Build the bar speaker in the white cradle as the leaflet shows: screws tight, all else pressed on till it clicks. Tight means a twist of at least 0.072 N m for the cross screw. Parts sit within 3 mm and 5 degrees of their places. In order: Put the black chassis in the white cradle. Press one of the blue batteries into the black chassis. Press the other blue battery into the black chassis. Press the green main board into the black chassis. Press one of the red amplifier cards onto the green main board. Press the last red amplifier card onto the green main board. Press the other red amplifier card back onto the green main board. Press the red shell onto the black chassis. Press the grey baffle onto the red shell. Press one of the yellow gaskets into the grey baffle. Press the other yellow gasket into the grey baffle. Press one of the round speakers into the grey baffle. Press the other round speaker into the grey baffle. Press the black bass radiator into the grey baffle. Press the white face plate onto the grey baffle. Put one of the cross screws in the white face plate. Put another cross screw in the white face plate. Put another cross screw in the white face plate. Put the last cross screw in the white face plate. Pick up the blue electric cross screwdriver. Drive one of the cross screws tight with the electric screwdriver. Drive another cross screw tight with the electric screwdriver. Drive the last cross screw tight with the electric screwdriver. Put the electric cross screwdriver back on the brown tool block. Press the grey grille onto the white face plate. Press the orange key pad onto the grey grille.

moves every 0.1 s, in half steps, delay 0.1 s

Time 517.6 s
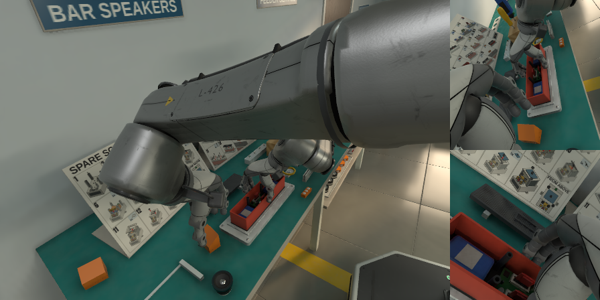C530 R510627401499600501422499562054t513514634i525584635m506585635r489585631e588566453 L481586336500600500470500405066t512490634i526408635m507408635r489456571e542504275

Rt502525496
Rt502525496
Rt502526496
Rt502525496
Rt501519498i499490499m500494499r500498500
Rt500507500i500497500m500498500r500499500
Rt500499500i500501500m500501500r500501500
hold
Ri500501500m500501500r500501500
Rt500499500i500501500m500501500r500501500
Rt500498500i500503500m500503500r500503500
Rt499494500i500507500m500506500r500507500
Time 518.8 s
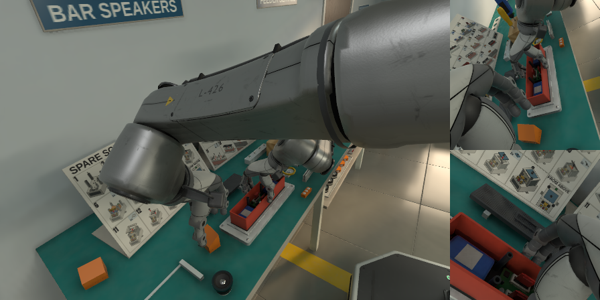C530 R510627401499600501422499562060t512511634i525587635m507587635r489587632e588566453 L481586335500600500470500405066t512490634i526408635m507408635r489456571e542504275

Rt499494500i500509500m500508500r500509500
Rt499496500i500506500
Rt500499500
hold
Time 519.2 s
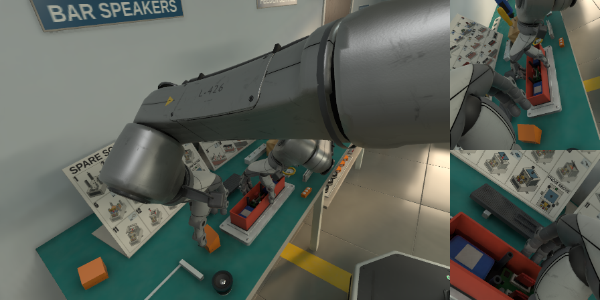C530 R510627401499600501422499562073t511506634i525595636m507596635r489596632e588567453 L481586336500600500470500405066t512490634i526408635m507408635r489456571e542504275

Rt500501500m500501500
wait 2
R504492501i500501500r500501500
R504486501t500499500m500501500
R503478500i500501500
R503474500t500498500i500502500m500502500r500502500
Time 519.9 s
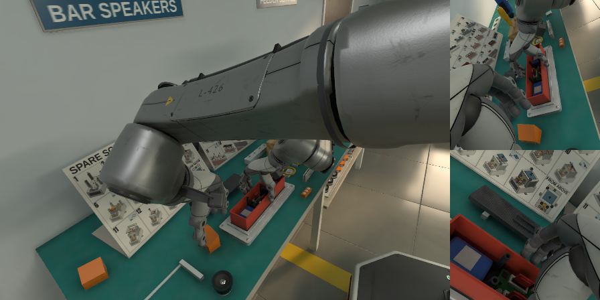C530 R510625401499600501422499562074t511506634i525596636m507596635r489597632e588566453 L481586336500600500470500405066t512490634i526408635m507408635r489456571e542504275

R502470501
R500466503500502500500
R502466501i500501500m500501500
R503470500t500499500m500501500r500501500
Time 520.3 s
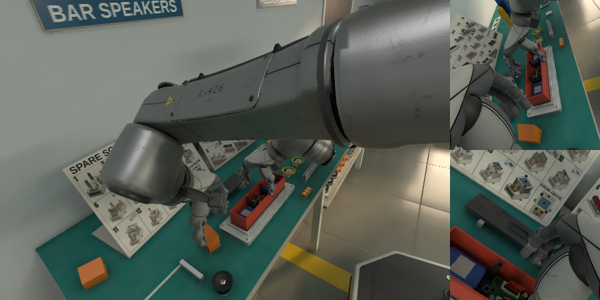C530 R510618401499600501422499563078t511504634i525598636m507598635r489598632e587563454 L481586336501600500470500405066t512490634i526408635m507408635r489456571e542504275

R504478501
R504484501
R502490501
R502494501
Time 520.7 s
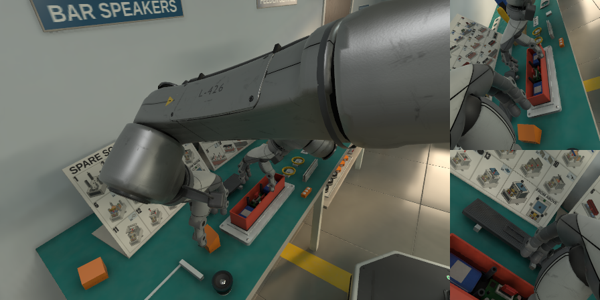C530 R510615401499600501422499563079t511504634i525598636m507598635r489599632e586562455 L481586336500600500470500405066t512490634i526408635m507408635r489456571e542504275

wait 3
Rt500498500i500503500m500501500r500499500
Rt499494500i500507500m500505500r499482497
Rt498490500i500508501m500509501r499455479
Rt498489499i500507500m500512500r500449453
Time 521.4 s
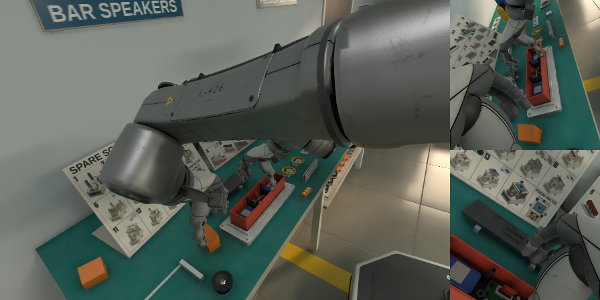C530 R510615401499600501422499563087t510499634i525604636m507602635r488586630e586562455 L481586336500600500470500405066t512490634i526408635m507408635r489456571e542504275

Ri500507499m500509500r501467450
Rr502490468
hold
Rr501500494
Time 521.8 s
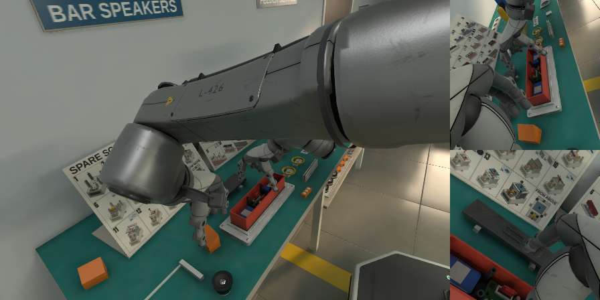C530 R510615401499600501422499563104t509490633i525610636m507612636r489543577e586562455 L481586336500600500470500405066t512490634i526408635m507408635r489456571e542504275

R504498501i501501500r500501495
R512498508e501494508
R520496517t500501500m500499500
R529494525
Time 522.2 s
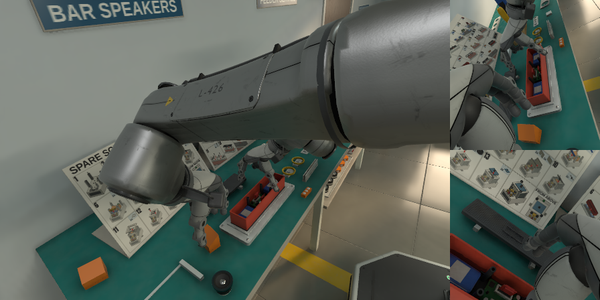C530 R511615402499600501422499563104t509490633i526611635m507612636r490544571e587561457 L481586335501600500470500405066t512490634i526408635m507408635r489456571e542504275

R538494533t500501500i500499500
R548492539m500499499
R557490547498502499500t500502500i500499500
R565490557t500504501i500499500m500499500e533506566
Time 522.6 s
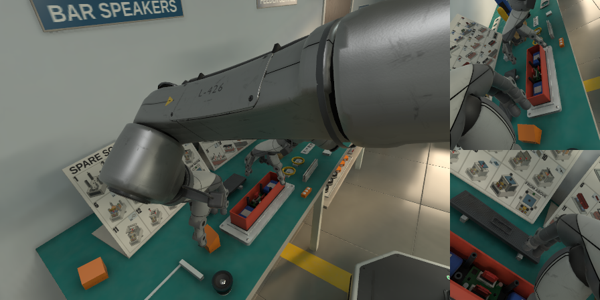C530 R519613409499600501422499563103t509492633i526610635m507611635r489544571e592564469 L481586336501600500470500405066t512490634i526408635m507408635r489456571e542504275

R572490563t500503500i500498500m500498500e539502574
R577490567500502497500t500504501i500498501m500497501e544504574
R577492567500504497500t500508501i500496501m500495500r500500498e550506570
R575494569t500501500i500497500m500497500r500499500e554504569
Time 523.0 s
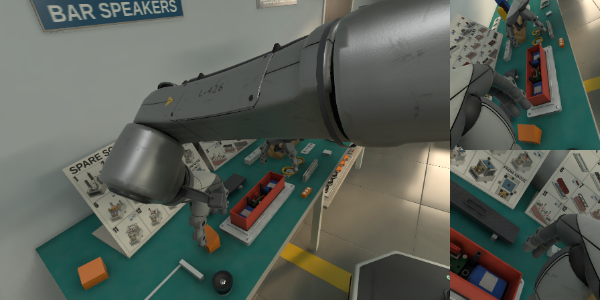C530 R534611423499600500423499564096t510496634i526609636m507608635r489544571e602565486 L481586336501600500470500405066t512490634i526408635m507408635r489456571e542504275

R575496569t500503500i500499500m500498500e558502567
R574498570500502497500t500497499i500502499r500500501e562502565
R574498570i500501499e567498564
R574498570501504498500t500503500i500498500m500497500r500501499e571494562
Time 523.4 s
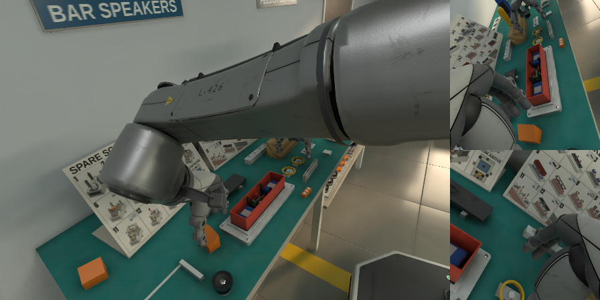C530 R550611438499600499424500565092t510498634i526606636m507606635r489543571e616565501 L481586336501600500470500405066t512490634i526408635m507408635r489456571e541504275

R573500572t500501500i500499500m500499500r499500500e575492560
R573504572t500499500i500498500r500500501e582490558
R571504573500502497500t500499500r500500501e587486555
R570504572500504497500e588482551
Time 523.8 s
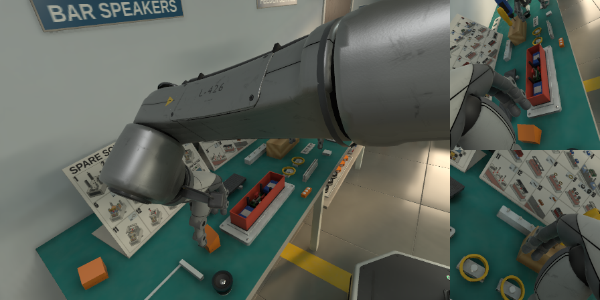C530 R565611453499600500425500566090t510498634i526604635m507604635r489544571e634563514 L481586336501600500470500405066t512490634i526408635m507408635r489456571e541504275

R570504569i500499500m500499500e592478546
R570504569500502500500t500504500i500498500m500498500r500500499e596474542
R568504568500502500500t500501500i500499500m500499500r500499500e599470536
R557504556500502500500t500503500i500498500m500498500r500500499e589486523
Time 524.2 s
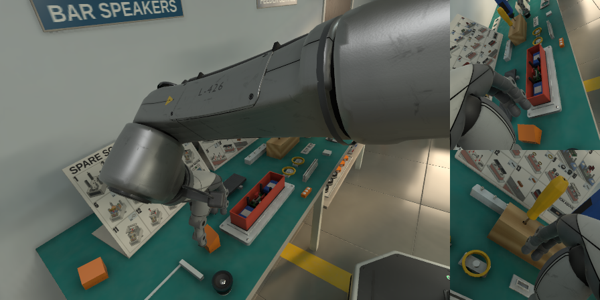C530 R580612469499600500426500568086t510500634i526603635m507603635r489544571e656558523 L481586336501600500470500405066t512490634i526408635m507408635r489456571e541504275

R545502542t500499500i500501500m501500500r500500501e592548495
R539504537500502500500i500501500m501500500r500501500e605614462
R545504542i499500500m500499500r500500501e617646433
R556504557i500499500m499500500e623644408
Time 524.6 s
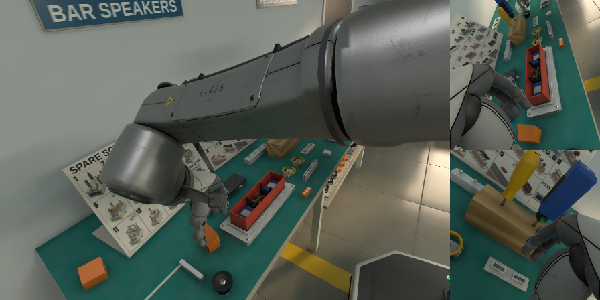C530 R589613478500600499427500568087t510500634i526603635m507603635r489544571e678576518 L481586336501600500470500405066t512490634i526408635m507408635r489456571e541504275

R567508567503504500500e619626397
R571508570t500505500i500498500m500498500r500500499e606600394
R573508572503504500500t500501500i500499500m500499500e596560414
R573510572503506500500t500503500i500498500m500498500e595510453
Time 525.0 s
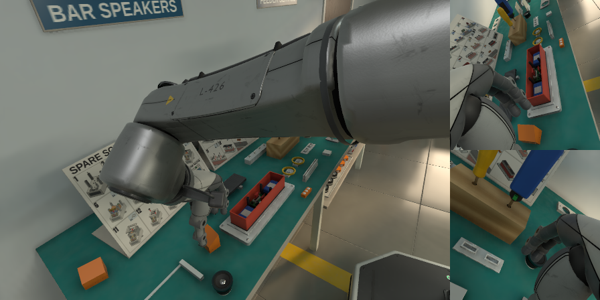C530 R603614493500600498428501569083t511502634i525601635m507601635r489544571e703596498 L481586336500600500470500405066t512490634i526408635m507408635r489456571e541504275

R571514570t500499500i500499500e595474480
R568524568
R562534563t500499500
R553540555t500505500i500497500m500498500
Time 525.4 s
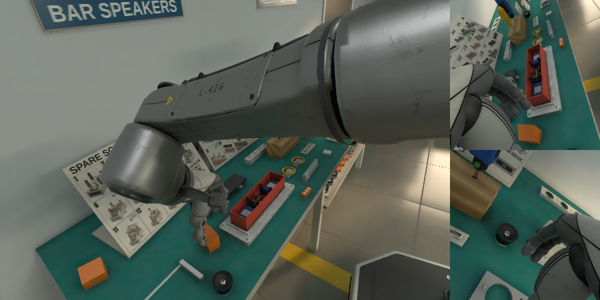C530 R617618508500600499429501571082t511502634i525600635m507600635r489544571e723589493 L481586336500600500470500405066t512490634i526408635m507408635r489456571e541504275

R544542547t500501500i500499500m500499500
R536538537t500503500i500498500m500498500
R527534529t500499500i500501500m501500500
R520526520m501500500
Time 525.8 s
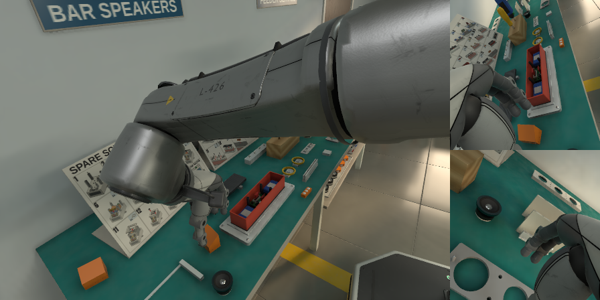C530 R626627517500600499429500571078t511505634i525598635m507598635r489544571e732586489 L481586336500600500470500405066t512490634i526408635m507408635r489456571e541504275

R515516513m500501500
R508506507
hold
hold
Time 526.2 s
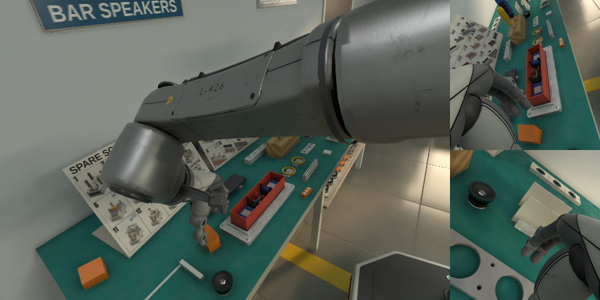C530 R628630520500600500429500571079t511504634i525599635m507599635r489544571e734586488 L481586336500600500470500405066t512490634i526408635m507408635r489456571e541504275

hold
R503500500
Rt500501500i500497500m500498500
R501502498t501503500i500495500m500495500
R501506498500502500500i500495500
R501508498t501504500i500497500m500496500
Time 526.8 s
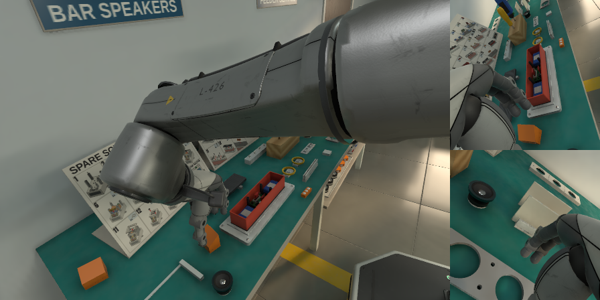C530 R628630520500600500430500571074t511506634i525595635m507596635r489544571e733587487 L481586336500600500470500405066t512490634i526408635m507408635r489456571e541504275

R501510498t500504500i500497500
R501512498t500499500i500499500m500499500
R501514498t500500499
R503514500t500500499
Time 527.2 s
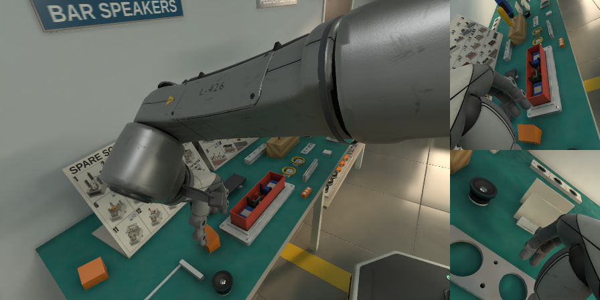C530 R628633519500600500430500572069t512508634i525593635m507593635r489544571e733588486 L481586336500600500470500405066t512490634i526408635m507408635r489456571e541504275

R503512500t500501500
R503510500
R501508498
R501508498
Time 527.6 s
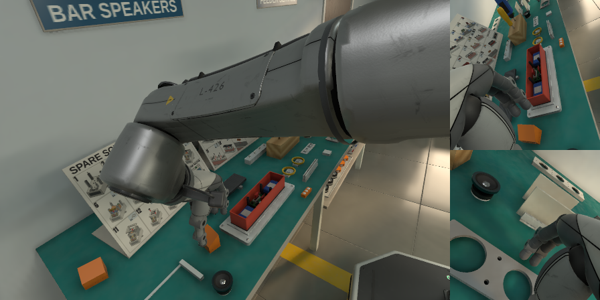C530 R628636519500600500430500572068t512508634i525593635m507593635r489544571e733590485 L481586336500600500470500405066t512490634i526408635m507408635r489456571e541504275

R502506501
R502504501
R501502498
hold
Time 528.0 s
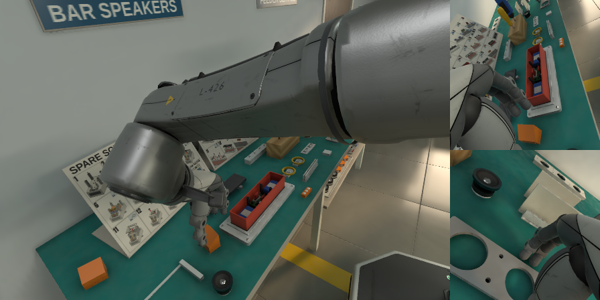C530 R628637520500600500430500572068t512509634i525593635m507593635r489544571e733590484 L481586336500600500470500405066t512490634i526408635m507408635r489456571e541504275

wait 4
R501502498
hold
hold
Rt500502500i500497500m500497500
Rt501505500i500495500m500495500
Ri500495500
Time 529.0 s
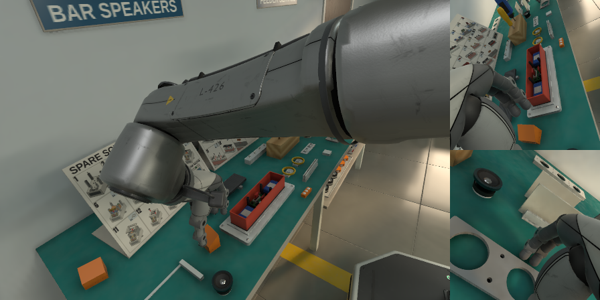C530 R628637519500600500430500572066t512509634i525591635m507593635r489544571e733590484 L481586336500600500470500405066t512490634i526408635m507408635r489456571e541504275

Rt501505500i500495500m500495500
Rt501504500i500495500m500495500
Rt500499500i501500500
Rt500499500i500501500m500495500
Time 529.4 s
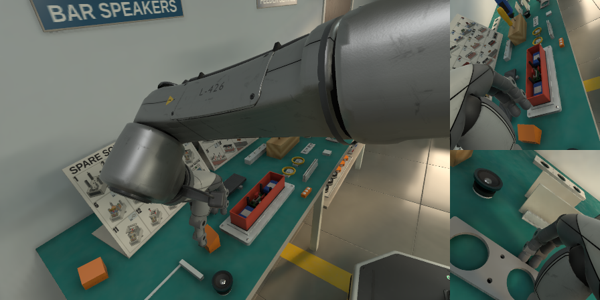C530 R628637519500600500430500572058t512513634i526587635m506588635r489544571e733590484 L481586336500600500470500405066t512490634i526408635m507408635r489456571e541504275

Rm500495500
Rt500503500i500499500m501500500
R501500498t501508500i500496500m500499500r500500498
R501498498t501509500m500498500r500500497
R500494500t500508500i499496500m500497500r500500497
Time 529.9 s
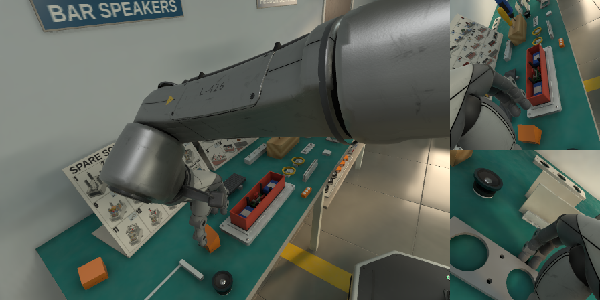C530 R628637519500600500430500572057t513514634i526587636m507587635r489544569e733590484 L481586336500600500470500405066t512490634i526408635m507408635r489456571e541504275

R500490503t500507499m500496499r500500497
R499488504t500507499i500495499m500495499r500500497
R497488503t500507499r500500497
R497488503
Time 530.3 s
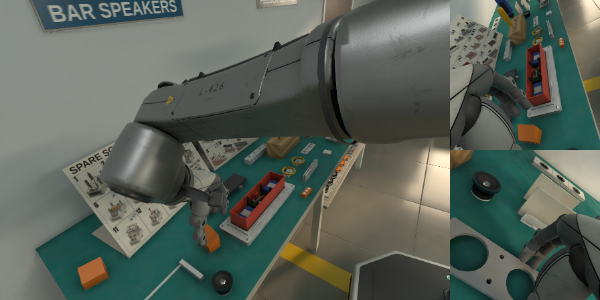C530 R627635520500600500430500572056t513514634i526586635m507586635r489544565e732590486 L481586336500600500470500405066t512490634i526408635m507408635r489456571e541504275

R499490504t500508499i499497500m500497499r500501497
R499492504
hold
Rt500508500i500496500r500501499
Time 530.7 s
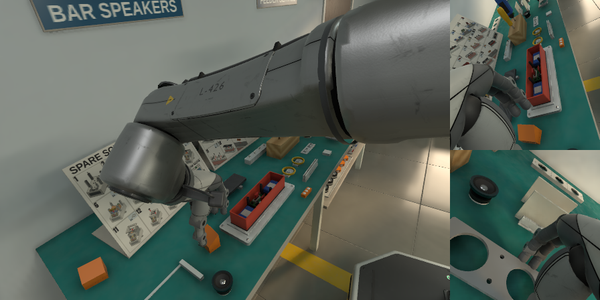C530 R626634520500600500430500572056t513514634i525587635m507587635r489545562e732589487 L481586336500600500470500405066t512490634i526408635m507408635r489456571e541504275

hold
hold
R492498493
R479494487
